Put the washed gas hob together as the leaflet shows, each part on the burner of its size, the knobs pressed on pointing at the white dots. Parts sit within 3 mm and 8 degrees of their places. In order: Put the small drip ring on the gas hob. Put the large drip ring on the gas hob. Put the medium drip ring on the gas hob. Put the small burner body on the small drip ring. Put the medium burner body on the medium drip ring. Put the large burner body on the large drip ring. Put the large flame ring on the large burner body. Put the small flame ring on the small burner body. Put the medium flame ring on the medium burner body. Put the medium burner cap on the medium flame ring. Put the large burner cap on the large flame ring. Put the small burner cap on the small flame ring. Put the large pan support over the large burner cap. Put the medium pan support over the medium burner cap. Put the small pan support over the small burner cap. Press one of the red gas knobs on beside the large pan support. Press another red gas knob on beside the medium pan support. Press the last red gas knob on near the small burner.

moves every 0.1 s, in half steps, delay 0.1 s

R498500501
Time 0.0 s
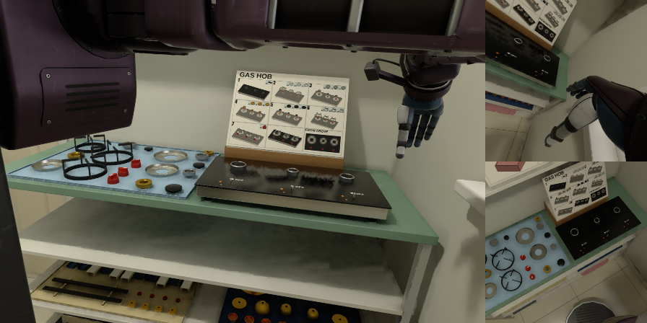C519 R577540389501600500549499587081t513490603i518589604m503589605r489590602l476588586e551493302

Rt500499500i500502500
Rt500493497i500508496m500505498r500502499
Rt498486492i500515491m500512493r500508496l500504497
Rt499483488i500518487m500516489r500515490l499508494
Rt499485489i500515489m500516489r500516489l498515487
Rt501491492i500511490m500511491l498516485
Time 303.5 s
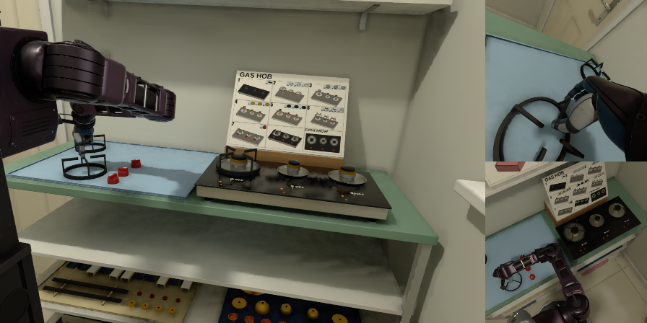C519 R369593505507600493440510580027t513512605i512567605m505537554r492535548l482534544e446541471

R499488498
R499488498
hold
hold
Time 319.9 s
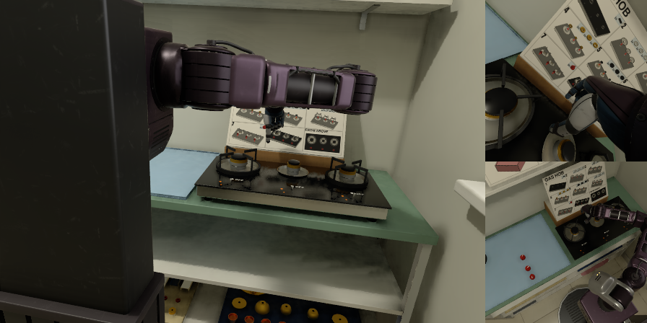C519 R524567499504600504509496599037t513505605i513573605m505537562r492534555l482533550e560519415

R388506527504464502500
R389506531504466502500t500501500
R388506537504466502500
R389506539504468502500t500499500i500499500
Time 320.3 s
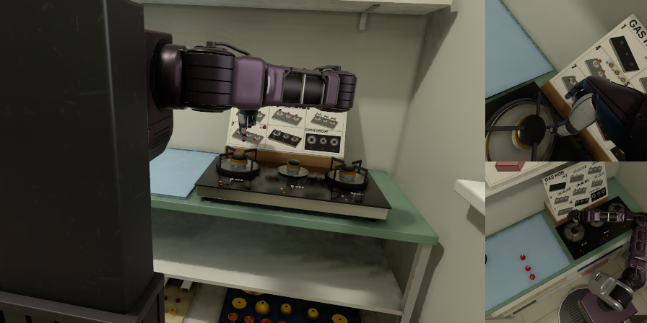C519 R502568504502600507486493599036t513506605i513572605m505537562r492534555l482533550e554520426

R392508539504470502500t500501500i499500500
R395512539504472502500i500501500e441510561
R405514539504476502500t500501500i500501500
R417512537503478500500t500499500i501499500
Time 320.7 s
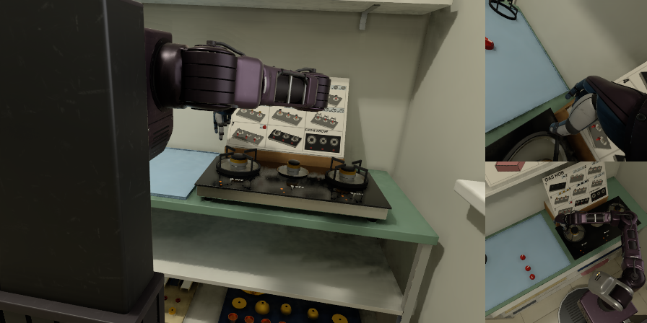C519 R482570512499600509467491594036t513506605i512572605m505537562r492534555l482533550e543523439

R428512533501482502500t499500500i500499500
R440508528501486502500
R451508522501488502500t500501500
R463506518503492500500
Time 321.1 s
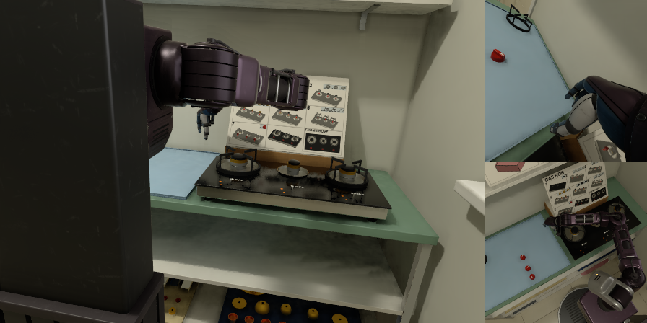C519 R469572518497600509456490589035t512506605i513572605m505537562r492534555l482533550e533525447

R478504511
hold
R496498498500500500500
hold
hold
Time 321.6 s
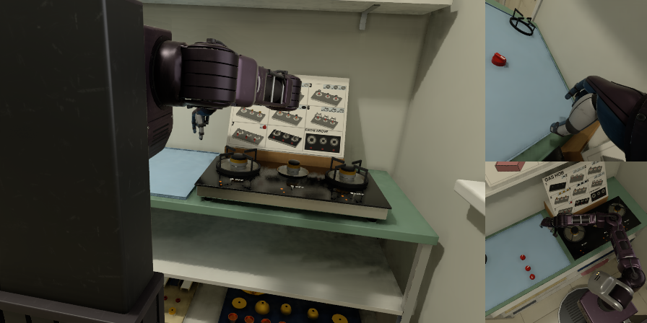C519 R465573520497599510454490588035t513507605i513572605m505537562r492534555l482533550e529526450

B500503500
B501510502
B503521504
B505532506
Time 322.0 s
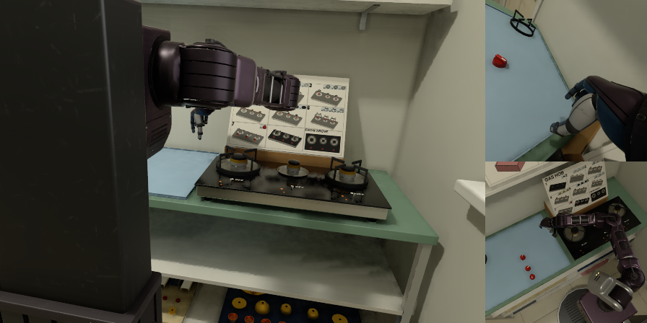C519 R463573521496599510454490588035t513507605i513572605m505537562r492534555l482533550e527525450

B506543507
B507552508
B508559509
B509564511
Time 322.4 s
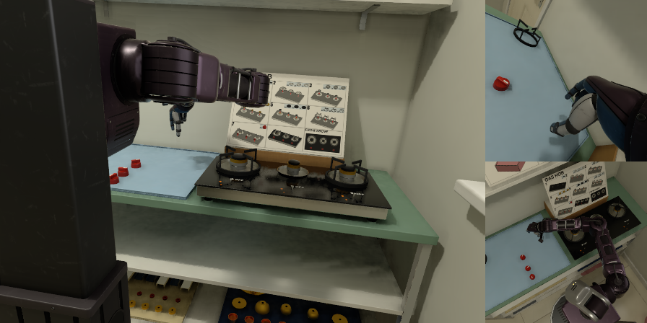C519 R441573527497599510452490587035t513507605i513572605m505537562r492534555l482533550e509525457

B510568512
B510570512
B509569511
B509566511
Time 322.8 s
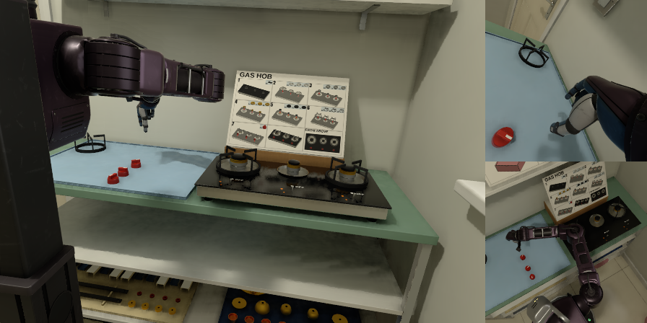C519 R409573536496599509449490585035t513507605i513572605m505537562r492534555l482533550e480525468

B508561510
B507554509
B506546508
B506537507
